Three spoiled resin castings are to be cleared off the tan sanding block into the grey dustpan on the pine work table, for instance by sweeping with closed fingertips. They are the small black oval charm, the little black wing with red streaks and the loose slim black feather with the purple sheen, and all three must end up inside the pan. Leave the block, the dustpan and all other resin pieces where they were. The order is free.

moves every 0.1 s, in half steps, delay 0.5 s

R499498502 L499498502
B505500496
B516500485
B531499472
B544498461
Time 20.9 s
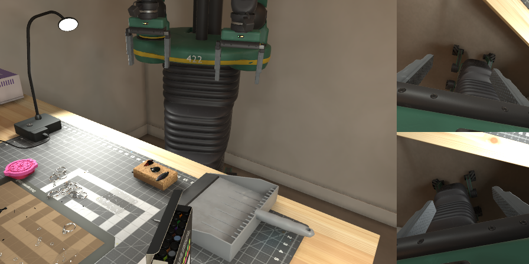C527 R461577524500600500401500514110e456465589 L532580498500600500401500515110e547468562

B552498454
B555498451
B553498452
L500494506 B545498459
B534499469
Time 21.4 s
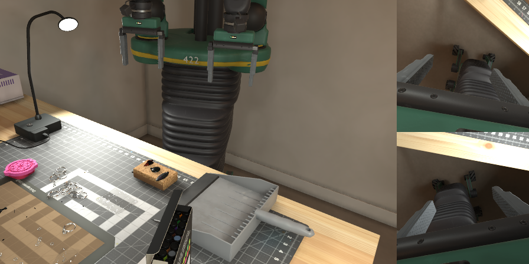C527 R456577520500600499402500519110e454465584 L526579492500600499402500519110e544468553

B519499483
hold
hold
hold
hold
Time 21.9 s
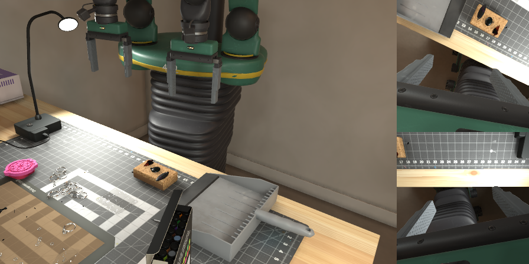C527 R433578500500600500407500537110e444465566 L497580459500600501407500537110e527468520

hold
hold
hold
hold
L493506496500486500485
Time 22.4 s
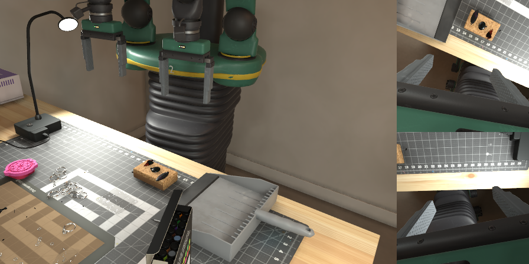C527 R431577500500600500408500538110e442465564 L494579458500600500408500539110e524468515

L483518488500470500471
L473534481500464500500
L464544474498464499480
L459556472497464501500
L456564469497464501485
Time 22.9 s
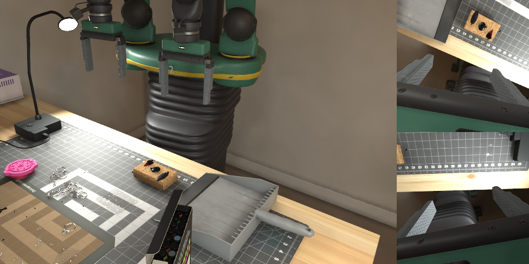C527 R431577500500600500408500538110e442465563 L493580457500600500407500538107e524468515

L457568469499464502500
L461572472499464502485
L468576477497464501500
L474578483497464501500
L481570487497464501500
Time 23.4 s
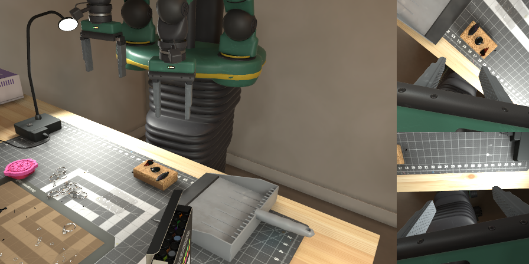C527 R431578500500600500408500538110e442465564 L485592451500600500400500505059e516473505

L490560492497464501500
L497542497497464501500
L498526499497466501500
L499510502499478502500
L501502503
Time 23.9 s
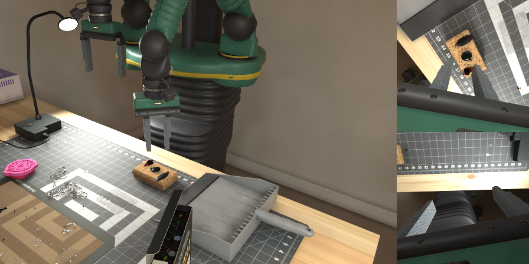C527 R431578500500600500408500538110e442465564 L476613444501600501404501472037e504487492

hold
hold
hold
hold
L501494503
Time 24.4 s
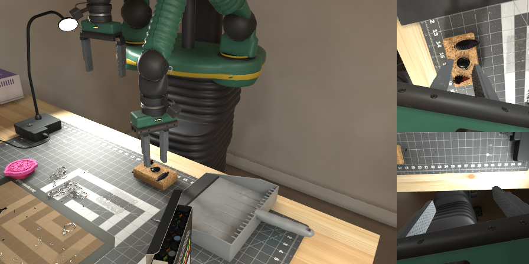C527 R431578500500600500408500538110e442465564 L475621443500600500415500448037e498493488

hold
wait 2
L500512500
L499526497
L499526497
L500516500
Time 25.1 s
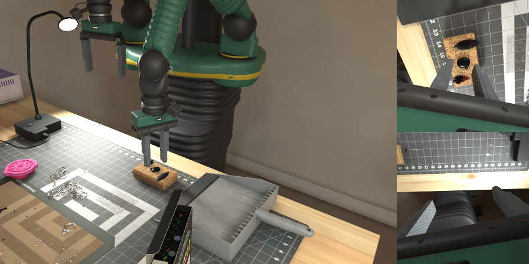C527 R431578500500600500408500538110e442465564 L475621443500600500415500448037e498493489

hold
L501500503
L501498503498500499497
hold
L500498500500500500497
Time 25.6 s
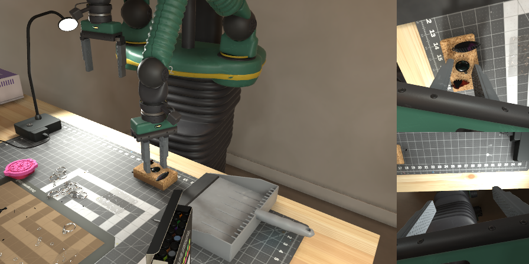C527 R431578500500600500408500538110e442465564 L474626443500600500415500448037e497496486

hold
L501498503500500500497
L501498503
L501498503500500500497
hold
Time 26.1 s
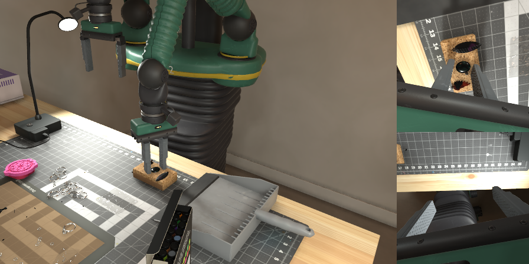C527 R431578500500600500408500538110e442465564 L474626443500600500415500448034e496497486

L502498501500500500497
hold
L502496501500500500497
L501488503
L502480501
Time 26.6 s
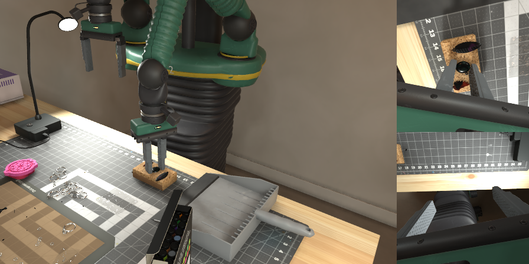C527 R431578500500600500408500538110e442465564 L474627443500600500415500448026e496497486

L505470497
L508464496
L508476496
L504490499
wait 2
L515496492500510500500
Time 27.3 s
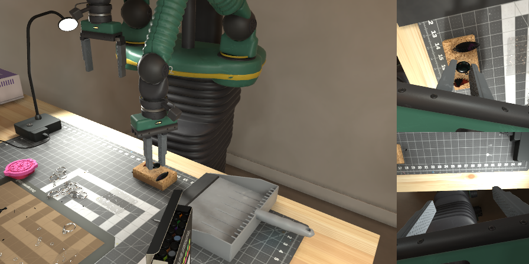C527 R431578500500600500408500538110e442465564 L475622442500600500415500448026e498495488

L533496482500520500500
L554496469500526500500
L568496461500526500500
L578496454500524500500
L583498452500524500500
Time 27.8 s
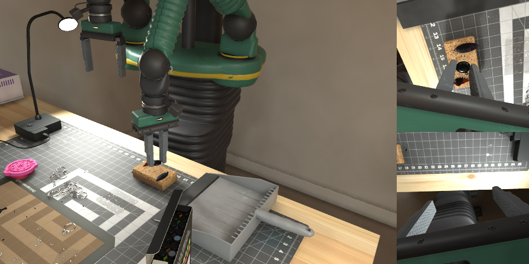C527 R431578500500600500408500538110e442465564 L476620442500600500415500448026e499493488

L586500450500526500500
L588506451498526499500
L583516452498524499500
L578528456500524500500
L557540468500524500500
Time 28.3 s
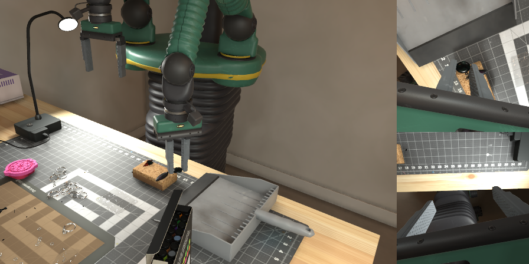C527 R431578500500600500408500538110e442465564 L490620433500600500406500467026e508493482

L533544482498524499500
L513534492498516499500
L503520499498506499510
hold
L499500504
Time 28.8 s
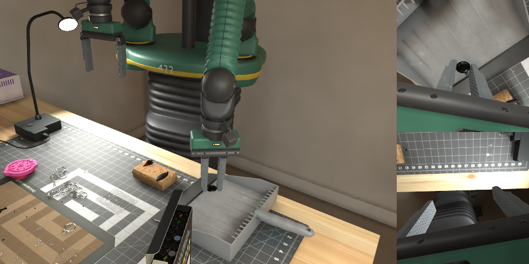C527 R431578500500600500408500538110e442465564 L514625419500600501400500493026e522499473

hold
hold
hold
L499480502
L497462503500502500497
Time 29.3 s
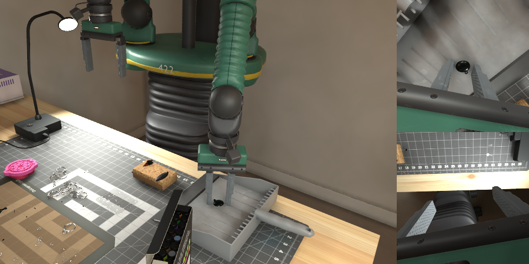C527 R431578500500600500408500538110e442465564 L517632417500600500400500502036e525505469

L481446513500512500500
L461440523500524500497
L434450533500530500497
L412468545500530500497
L399484551502530501500
L400494549502530501500
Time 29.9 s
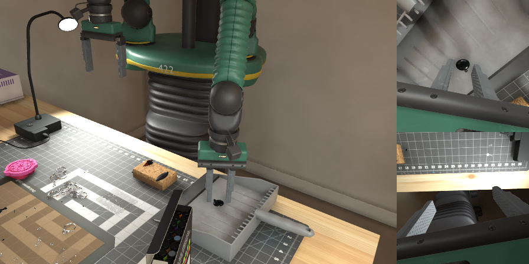C527 R431578499500600500408500538110e442465564 L517629417500600500400500503035e525503470

L412502545500530500500
L424504540500530500500
L446508529500530500500
L467510518500528500500
L484506510500518500500
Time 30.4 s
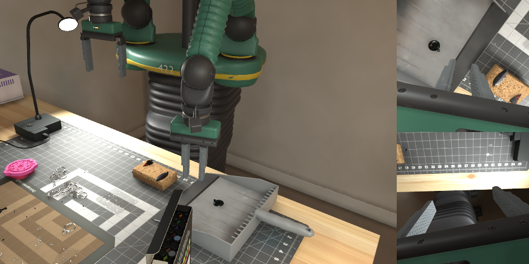C527 R431578500500600500408500538110e442465564 L498619426500600499404500527029e518494478

hold
hold
hold
hold
L500510500
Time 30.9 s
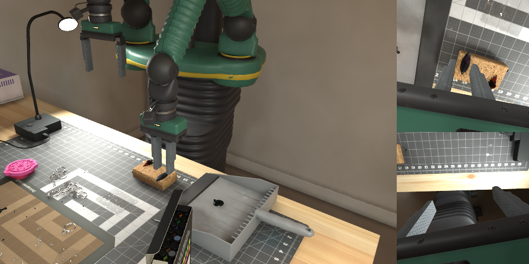C527 R431578500500600500408500538110e442465564 L481621434500600500414500551029e510495480

L500520500
L502520501
L502514501
L500506500
hold
hold
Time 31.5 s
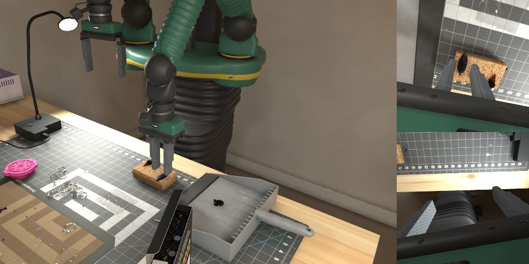C527 R431578500500600500408500538110e442465564 L480622435500600500416500555029e509496479

L501498503500500500497
hold
hold
L501496503500500500497
hold
L499496502500500500497
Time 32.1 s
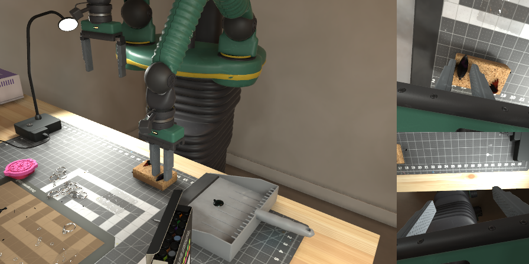C527 R431578500500600500408500538110e442465564 L480626435500600500416500555029e508499478

hold
L500498500500500500497
L502498501
L501498503500500500497
hold
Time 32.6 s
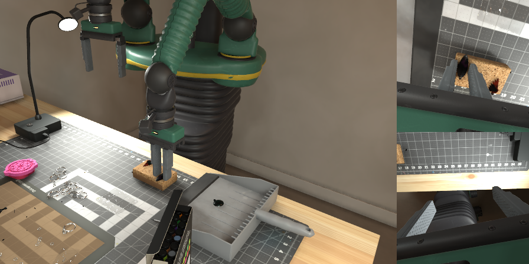C527 R431578500500600500408500538110e442465564 L480626435500600500416500555023e508499478

L501496503500500500497
hold
L500488500500500500497
L500480500
L505470497
L509464497
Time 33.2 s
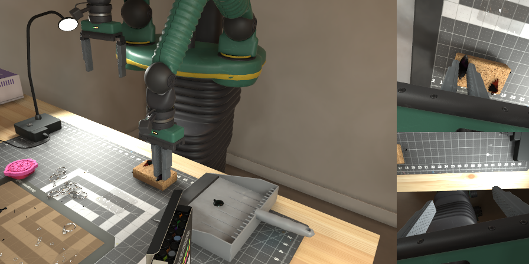C527 R431578500500600500408500538110e442465564 L480626435500600500416500555017e508499478

L509474499
hold
hold
hold
hold
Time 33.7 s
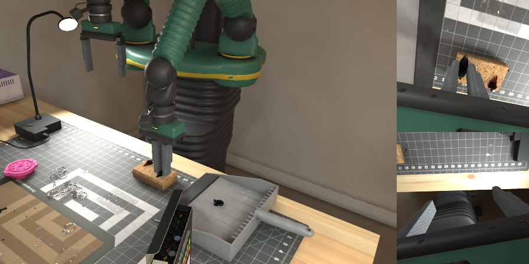C527 R431578500500600500408500538110e442465564 L481622434500600500416500555017e509497479

L512496489
L526496473
L542498455
L555498442
L564500433
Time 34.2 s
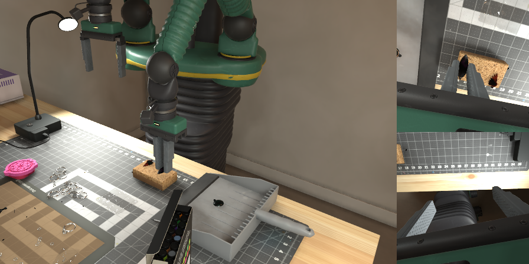C527 R431578500500600500408500538110e442465564 L481620434500600500416500555017e510495480

L568504428
L568516428
L562528434
L545540452
L526544471
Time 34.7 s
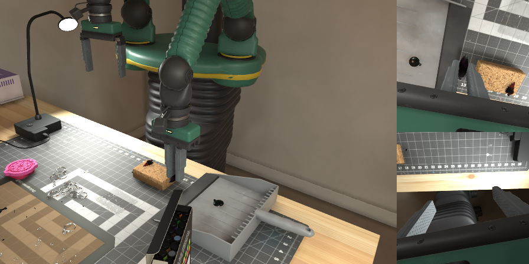C527 R431578500500600500408500538110e442465564 L491620423500600500416500555017e515498476

L512536489
L503520499497500501510
L499508502
L499502502498500499500
hold
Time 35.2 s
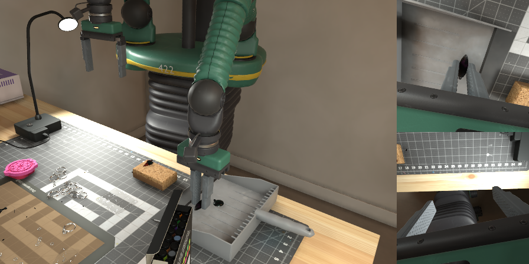C527 R431578500500600500408500538110e442465564 L506626407500600501416499555017e524510467

hold
hold
L499480502
L498464506500500500504
L489448515
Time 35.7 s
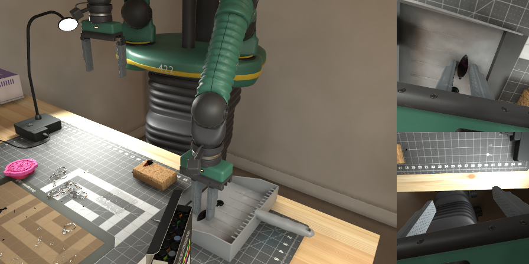C527 R431577500500600500408500538110e442465564 L507633405500600500416500555027e524515464

L476440528
L458448551
L443466570
L434482579
L431492581
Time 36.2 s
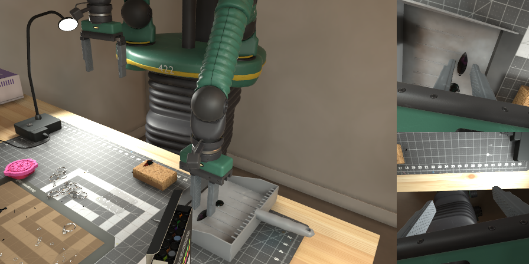C527 R431578500500600500408500538110e442465564 L507628406500600500416500555031e524513465

L433496581e467474529
L434496579e467478529
L434498579e463482530
L436500580
L441500571
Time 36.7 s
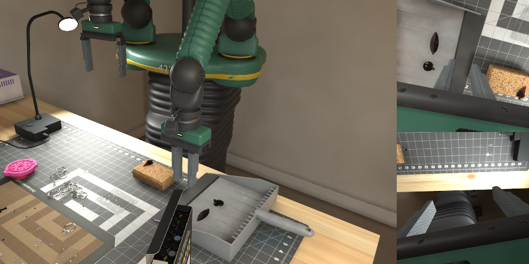C527 R431578500500600500408500538110e442465564 L495619419500600499416500555031e519499474

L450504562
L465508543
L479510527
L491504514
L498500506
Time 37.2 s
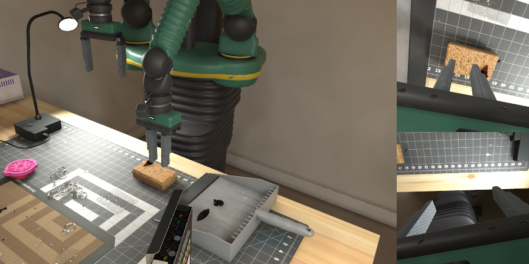C527 R431578500500600500408500538110e442465564 L476619442500600500416500555031e509492483

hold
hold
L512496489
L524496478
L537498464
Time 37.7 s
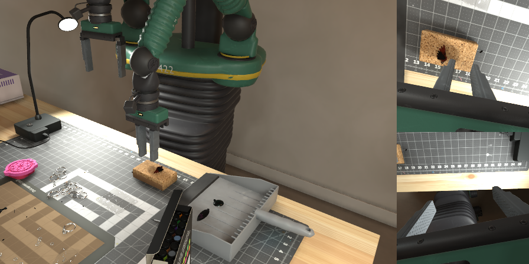C527 R431578500500600500408500538110e442465564 L469621450500600500416500555031e502492487

L546498456
L540498463
L527498475
L513496487
hold
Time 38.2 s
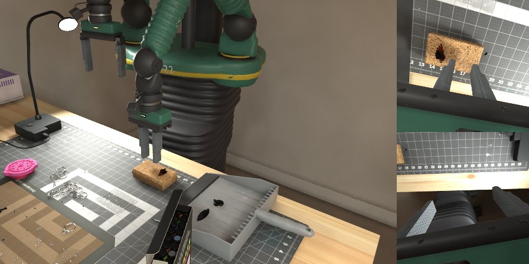C527 R431578500500600500408500538110e442465564 L472621447500600500416500555031e504492485

hold
hold
L501510503
L504522501
L504522501
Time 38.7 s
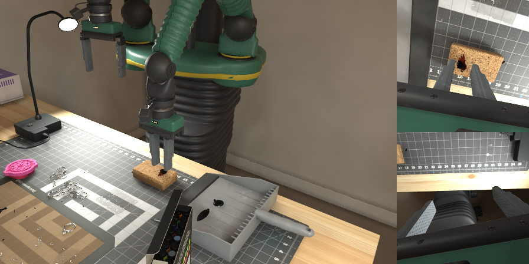C527 R431578500500600500408500538110e442465564 L479622440500600500416500555031e509494481

L502514501
L499506502
hold
hold
L501496503500500500497
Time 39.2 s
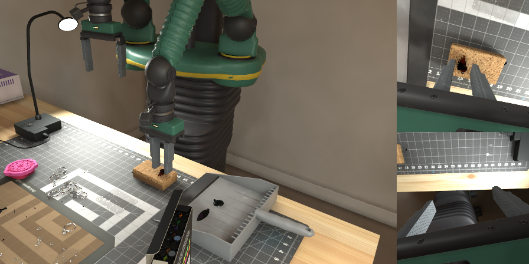C527 R431578500500600500408500538110e442465564 L479624440500600500416500555031e509495480

hold
L502498501500500500497
hold
L501496503500500500497
L499496502
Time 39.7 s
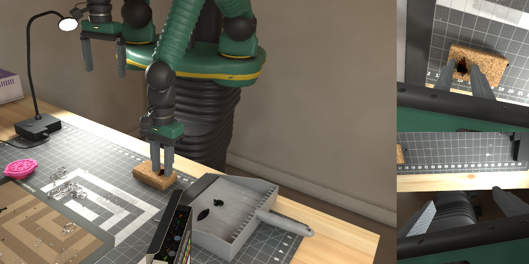C527 R431578500500600500408500538110e442465564 L480626440500600500416500555031e508497480

L499498502498500499497
hold
L501496503500500500497
hold
L500496500500500500497
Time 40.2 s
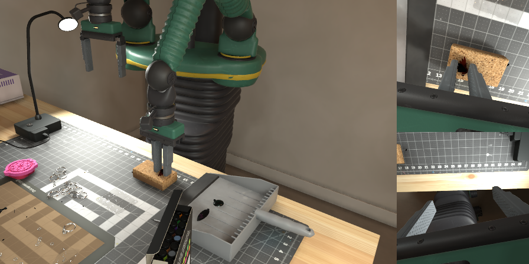C527 R431578500500600500408500538110e442465564 L480626440500600500416500555022e508497479

L500490500
L502480501
L506468500
L509464497
L507476498
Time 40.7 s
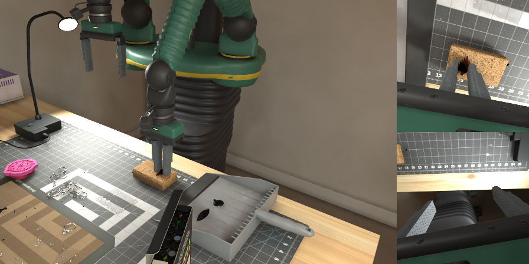C527 R431578500500600500408500538110e442465564 L480626440500600500416500555020e508497480

L503490499
hold
hold
L517498499
L535496495
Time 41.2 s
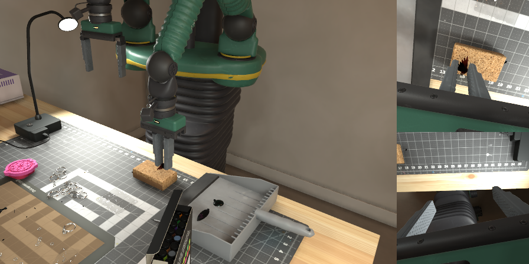C527 R431578500500600500408500538110e442465564 L481620439500600500417500555020e510493482

L556496489
L571496483
L582496483
L588498481
L590502481
